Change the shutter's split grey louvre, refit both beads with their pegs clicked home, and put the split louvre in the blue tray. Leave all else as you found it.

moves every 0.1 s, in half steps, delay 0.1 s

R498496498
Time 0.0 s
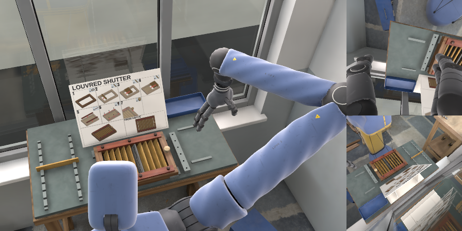C548 R556787508500600499411500455152t500408677i515590678m485590678e626676427

R498496498 B500504502
B501514507
B503527513
B504539519
R492494496 B504550524
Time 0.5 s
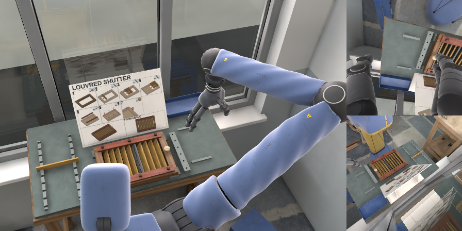C548 R540787507500600499412499452152t500408677i515590678m485590678e612676429

B504558528
B505562530
B505563531
B505561530
B504556527
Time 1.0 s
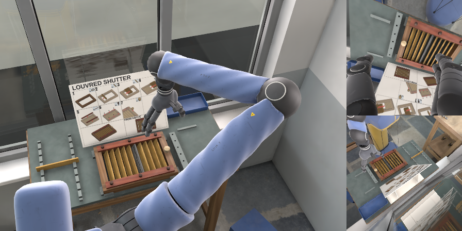C548 R491787500500600499418500443152t500408677i515590678m485590678e572676430

B504548523
B503536518
B502523512
hold
hold
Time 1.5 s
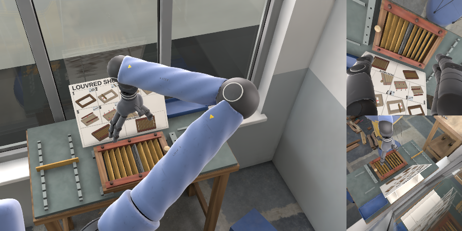C548 R466787494501600499421500438152t500408677i515590678m485590678e552677429

hold
hold
hold
hold
hold
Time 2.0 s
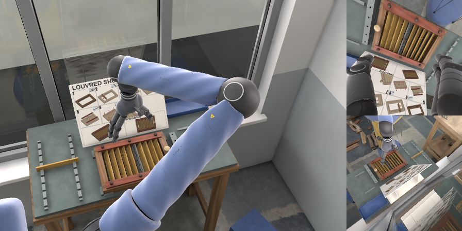C548 R466786494500600499421500438152t500408677i515590678m485590678e551676429

hold
hold
hold
hold
R499498494t500501500i500499500m500499500
R504508484500504500500t500509500i500491500m500491500e502494490
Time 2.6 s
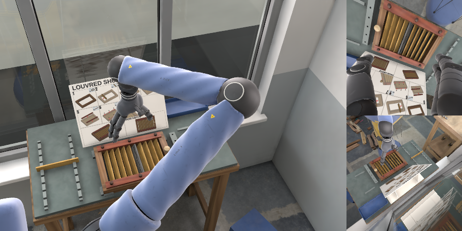C548 R467787494500600499421500439152t500408677i515590678m485590678e552676429

R508520475500508502500t500512500i500488500m500488500e505488481
R510526467499510504500t500511499i500489499m500489499e519504482
R510528465499510506500t500508499i500490499m500490499
R510528465497510505500t500507500i500489500m500489500
R510528467497510503500t500506500i500488500m500488500
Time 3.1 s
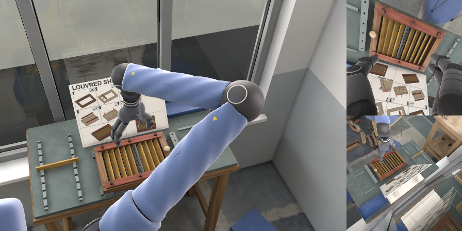C548 R469793487497600498417497445128t500423676i515573678m485573678e557678424

R510528467500510502500t500506500i500488500m500488500
R510528465499510504500t500507500i500488500m500488500
R511526463499510504500t500508500i500488500m500488500
R510526465497510503500t500508500i500488500m500488500
R508528467497510503500t500509500i500488497m500488497
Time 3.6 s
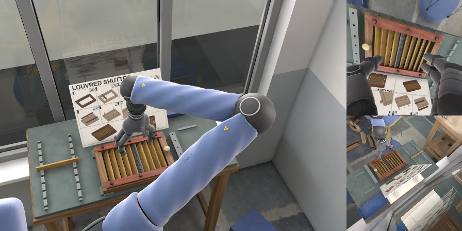C548 R472801479494600497412493453098t500434677i515555678m485555678e565686421

R508528467497510503500t500509500i500488492m500488492
R510528465499510504500t500510500i500487486m500487486
R510528465499510504500t500510500i500488486m500488486
R510528465499510504500t500510497i500489490m500489490
R510526467497510503500t500512490i500490496m500490496e525528479
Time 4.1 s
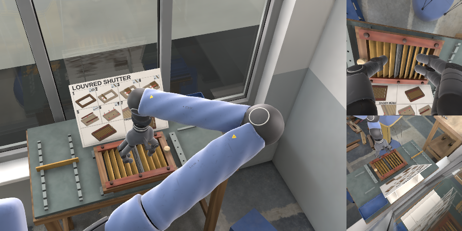C548 R474810471490599496408489462063t500449677i515534663m485534663e571691415

R509524469497510503500t500512485i500492499m500492499e525528479
R508522473499508504500t500512485
R504512482500506502500t500510491
R500502492500502500500t500508497
Rt500506500
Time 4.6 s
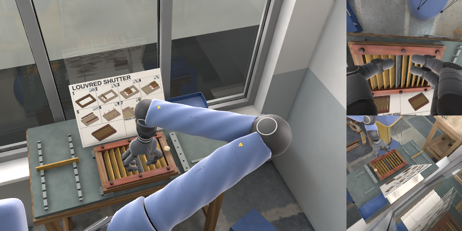C548 R476815465487599496406486468035t500468659i515525660m485525660e575695412

Rt500505500
hold
hold
Rt500501500
hold
R499498496
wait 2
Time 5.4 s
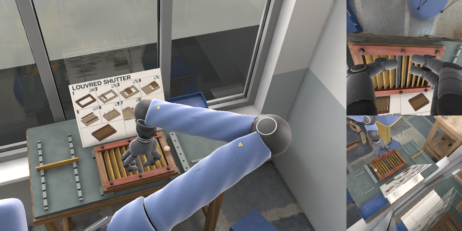C548 R476815465487599496406486468028t500474659i515525660m485525660e575695412

hold
R499496498
R497494495
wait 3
R499518496
R497538495
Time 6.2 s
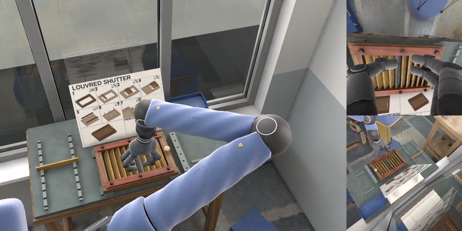C548 R476815464487599496406486468028t500474659i515525660m485525660e575696412

R497546495
R499538498
R499520498
R499504496
hold
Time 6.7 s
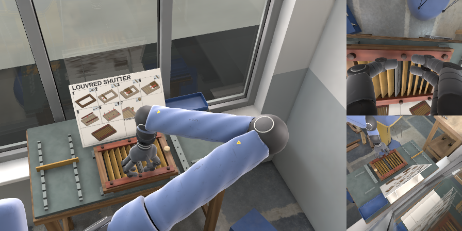C548 R476825464487599495406486468028t500474659i515525660m485525660e575700416

hold
hold
hold
R499498498
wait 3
R500510498t500505500i500495500m500495500
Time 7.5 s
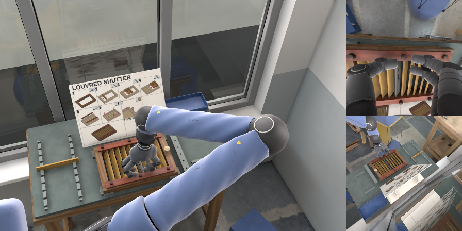C548 R476825464487599496406486468028t500474659i515525660m485525660e575700416

R500522498500502500500
R500520498i500494500m500494500
R500508498t500503500i500494500m500494500
R500500498t500503500i500494500m500494500
R502498499t500503500i500494500m500494500
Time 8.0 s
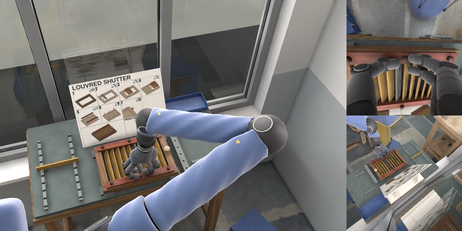C548 R476829464487599495406486469014t500480659i515516661m485516661e575702418

Rt500504500i500494500m500494500
Rt500504499i500500499m500494499
Rt500504500i500500499m500494500
Rt500504500
Rt500504500m500497500
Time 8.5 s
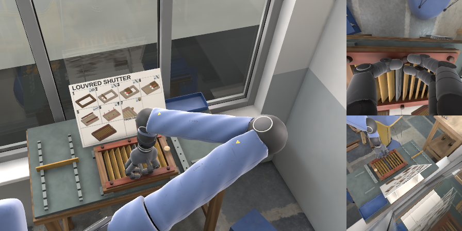C548 R476829464487599495406486469004t500486659i515517661m485508660e575701418

Rt500504500
Rt500500499
Rt500503497i500494497m500496498
Rt500508494i500491495m500493495
Rt500511493i500488494m500491494
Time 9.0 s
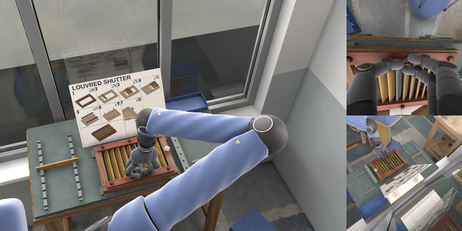C548 R477829464487599496406486469000t500487658i515517661m485504658e575701418

hold
Rt500511493i500487494m500495498
Rt500508495i500489495m500498500
Rt500505497i500492496m500501501
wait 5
R499498498500498500500
hold
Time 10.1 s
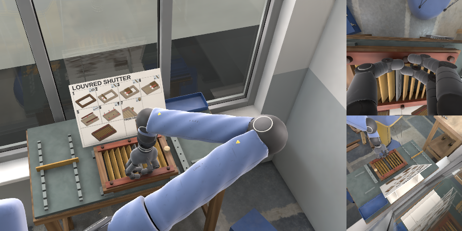C548 R477829464487599495406486468000t500488658i515517661m485502658e575701418

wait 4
Rt500502499i500496498
Rt500500501i500499500
Rt500498500i500502500m500502500
Rt500497500i500503500m500503500
R499498498t500496499i500505500m500505500
Rt500492500i500508500m500513501
R499496496502500500500t500489501i500509500m500516502
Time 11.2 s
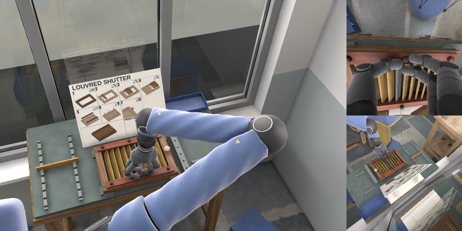C548 R476829464487599495406486468010t500483658i515522661m485507658e575702418

Ri500505499m500516502
Ri500499499
Rt500497500m500506501
Rt500497500
hold
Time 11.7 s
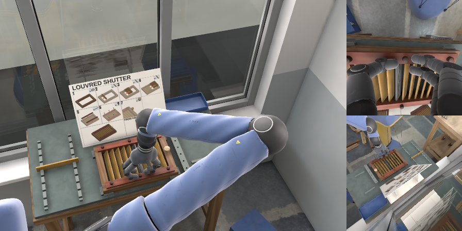C548 R476829464487599496406486468028t500473658i515525660m485524660e575701417

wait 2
R499494498t500499501
R499488498
R499482498t500501500
R499480498
R499484498
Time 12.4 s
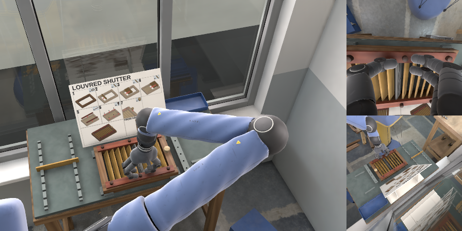C548 R476827464487599496406486468029t500473659i515524660m485524660e575700416

Rt500501500
hold
hold
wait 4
R499506496500502500500t500505500i500495500m500495500
R499514496
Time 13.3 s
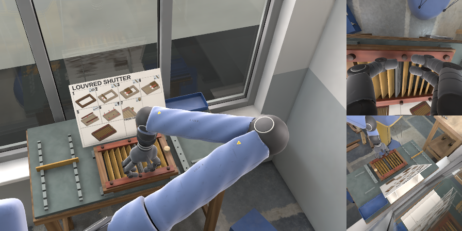C548 R476826464487599496406486468027t500474659i515524660m485524660e575700416

R499514496i500495500m500495500
R500506498t500503500i500495500m500495500
Rt500503500i500495500m500495500
R502498499t500503500i500495500m500495500
Rt500504500i500495500m500495500
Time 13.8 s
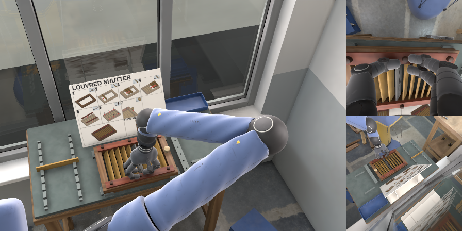C548 R476829464487599496406486469013t500481659i515516660m485516660e575701417

R500498498t500504500i500499500m500495500
Rt500504500i500500499m500495500
Rt500504500m500495500
Rt500504500m500496500
Rt500504500
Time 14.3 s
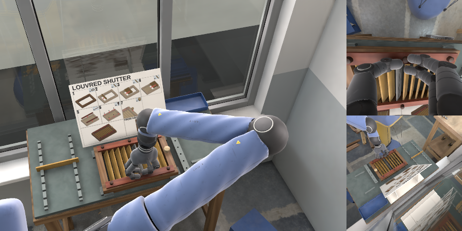C548 R477829464487599496406486469004t500486659i515517660m485509660e575701417

Rt500505500
Rt500503497i500496498m500497498
Rt500507494i500491496m500494496
Rt500511491i500487493m500491494
Rt500511492i500488494m500493496
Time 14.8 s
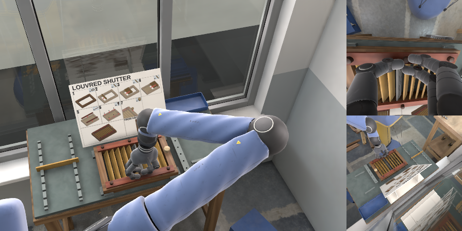C548 R477829464487599496406486469000t500488659i515518661m485503658e575701417

Ri500487494m500495498
Rt500512492
Rm500496498
Ri500486493
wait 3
R499494498
R499492498
R499488498
R499482498
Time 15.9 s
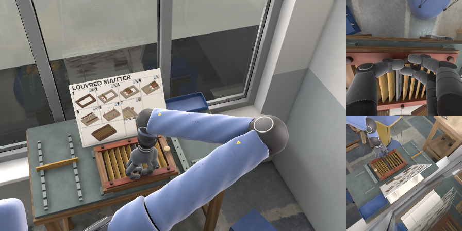C548 R477829464487599496406486469000t500489659i515517661m485501657e575701416

R499478496
R499474496
R499470496
R499466498
R506460499t500512493i500485492m500495498
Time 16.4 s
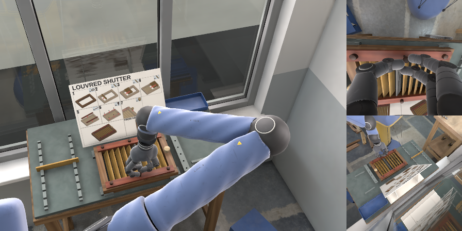C548 R477822464487599496406486469000t500489659i515518662m485501657e575697414

R518460502
R547470511
R575486520
R592494526
R596496527i500484491m500495497
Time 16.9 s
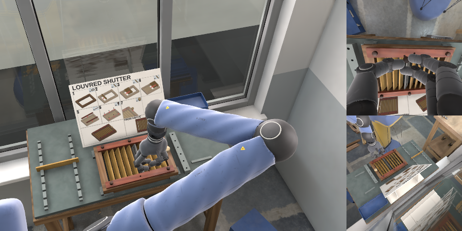C548 R491817468486599496406486469000t500489659i515518662m485500657e577690401

R596496527
R597498525
R596498527500498498500
R594498527
R583510524500500498500
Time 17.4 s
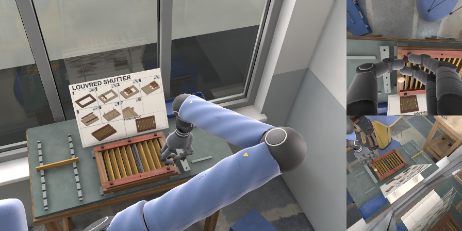C548 R517817476486599495406485468000t500489659i515518662m485500657e577684391

R566522518
R537530509
R512532503
R499522498
hold
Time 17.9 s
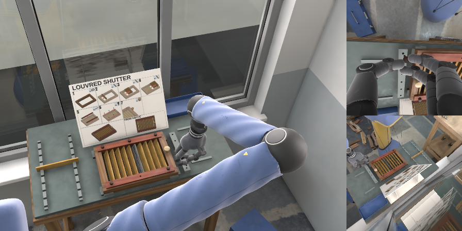C548 R526824479486599495406486468000t500489659i515518662m485500657e578686392

R499498498
hold
hold
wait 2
R500504498
R503510497t500511493i500483490
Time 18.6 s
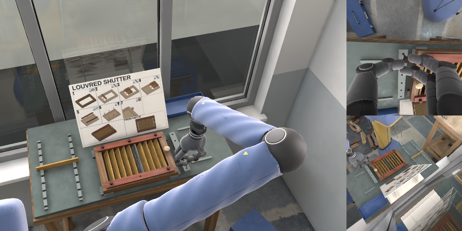C548 R526825479487599496406486468000t500489659i515518662m485500657e578687393

R503512497
R500508498
R498506500
R498508500
R500512498
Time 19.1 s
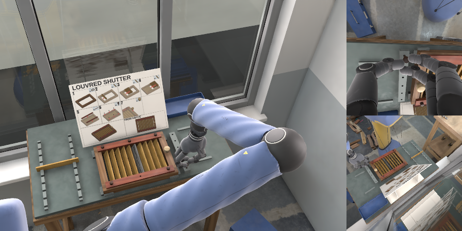C548 R527828479487599495406486468000t500489659i515518662m485500657e578688394

R500514498
R498514500
R498514500
R499510498
R499506498
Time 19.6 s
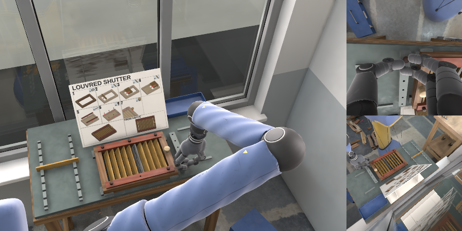C548 R527833479487599495406486468000t500489659i515518662m485500657e579690396

hold
hold
hold
Rt500506497i500491495m500497498
Rt500499500i500499500m500499500
Rt500498500i500502500m500502500
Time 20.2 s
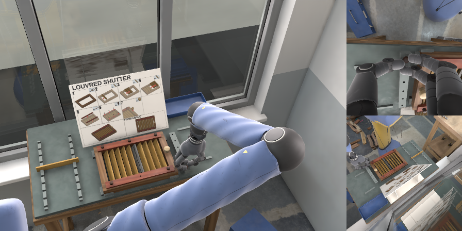C548 R527833479487599496406486468000t500489659i515517662m485500658e579690396

Rt500497500i500504500m500503500
Rt500494500i500507500m500510500
Rt500487499i500512499m500520502
Ri500508499m500519502
Rt500492500i500502499m500514502
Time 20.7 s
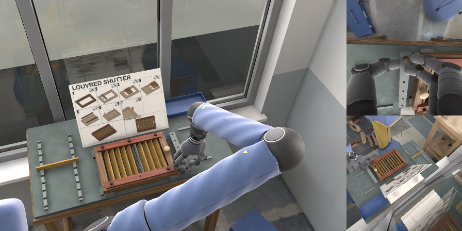C548 R527833479487599496406486468023t500477659i515528661m485517659e579690396

Rt500497500i500497499
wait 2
Rm500501500
Ri500499500
hold
R499484498
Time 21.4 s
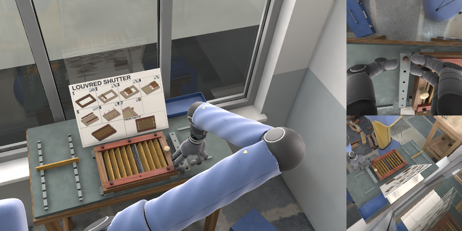C548 R527833479487599496406486468028t500474659i515525660m485524660e579690396

R499462498
R485448494
R462450489
R436464485
R412482481
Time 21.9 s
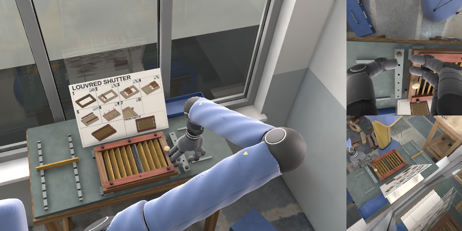C548 R519823477487599496406486468028t500474659i515524660m485524660e578686393

R414500482
R439514488
R467516492
R487508495
R495500495
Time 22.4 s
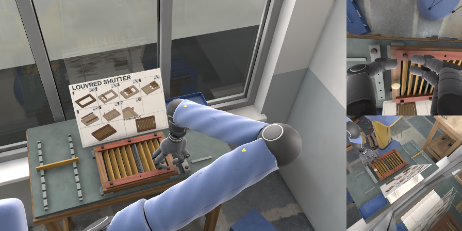C548 R506825474487599496406486468028t500474659i515524660m485524660e578690400

hold
hold
hold
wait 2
R499508496t500505500i500495500m500495500
R499518494
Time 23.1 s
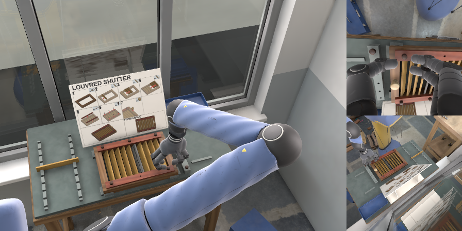C548 R506826474487599496406486468028t500474659i515524660m485524660e578691400

R499516496t500505500i500495500m500495500
R500508498t500503500i500495500m500495500
Rt500503500i500495500m500495500
R502498499t500503500i500495500m500495500
Rt500504500i500495500m500495500
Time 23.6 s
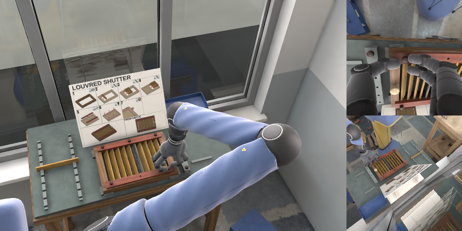C548 R506829474487599495406486468013t500480659i515516660m485516660e578692401

Rt500504500i500499500m500495500
Rt500504500i500500499m500495500
Rt500504500i500500499m500495500
Rt500504500m500495500
Rt500504500m500497500
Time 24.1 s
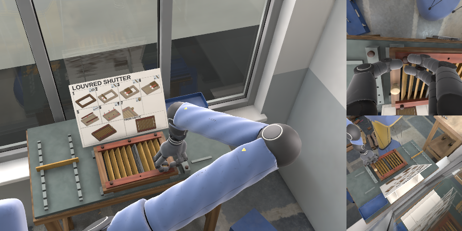C548 R506829474487599495406486468004t500486659i515517660m485509660e578692401

Rt500504500
Rt500503497i500495498m500497498
Rt500507494i500491495m500494496
Rt500511492i500488494m500491495
hold
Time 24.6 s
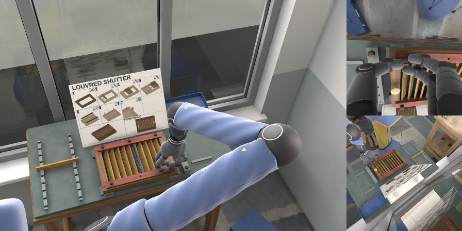C548 R506829474487599495406486468000t500488659i515518661m485503658e578692401

Ri500487494
Rt500512493i500486494m500496498
hold
Rt500512492i500486493
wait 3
R499496498
R499494498
R499488498
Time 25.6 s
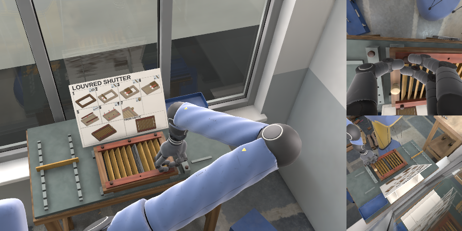C548 R506829474487599495406486468000t500488659i515518661m485501657e578692401

R499482498
R499478498
R499476498t500513492i500485492m500495497
R499476498
R499478498
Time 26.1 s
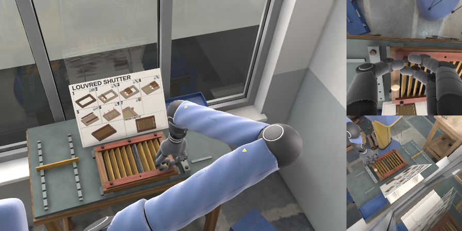C548 R506825474487599496406486468000t500489659i515518662m485501657e578690399

hold
hold
hold
Ri500483490
hold
R499498494
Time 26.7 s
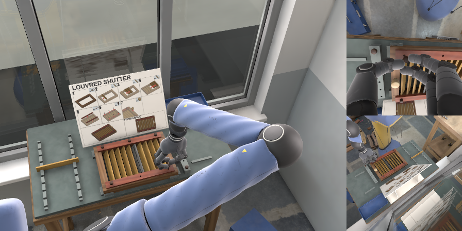C548 R506824474487599495406486468000t500489659i515518662m485501657e577689398

R503498488
R505500481
R506500475
R505498472
R505498472
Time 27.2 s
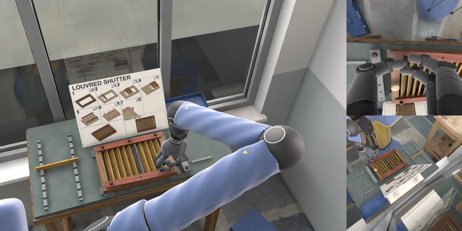C548 R507824470487599496406486468000t500489659i515518662m485501657e578688394

R505496481t500511493
R503492488
R499486494
R500482498
R507478512
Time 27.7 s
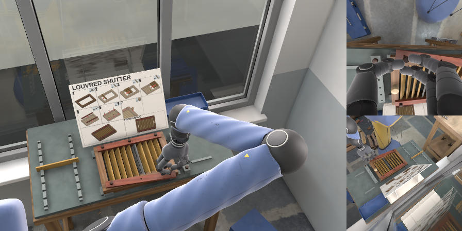C548 R508823467487599496406486468000t500489659i515518662m485501657e578686391

R518476529
R535484552
R549494569
R553500578
R550504574
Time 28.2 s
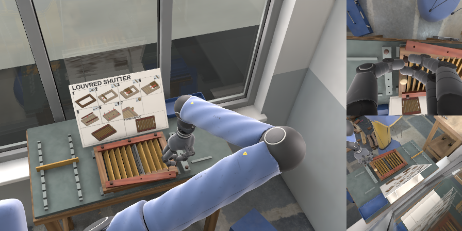C548 R517819479486599495406486468000t500489659i515518662m485501657e576686396

R532518547
R514528520
R503520505
hold
hold
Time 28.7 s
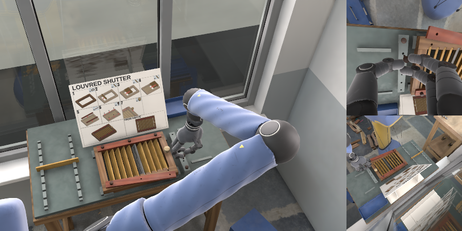C548 R523824489487599495406486468000t500489659i515518662m485500657e576689402

hold
Rt500511494i500482489
hold
hold
R503504497
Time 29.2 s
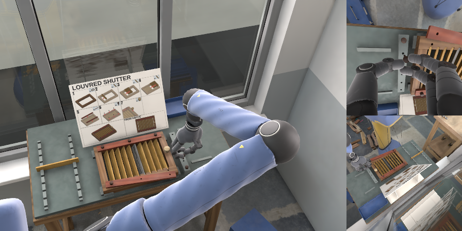C548 R523824488487599495406486468000t500489659i515518662m485500657e576689401

R503510495502502500500
R503512497
R501508496
R500508498
R499508498
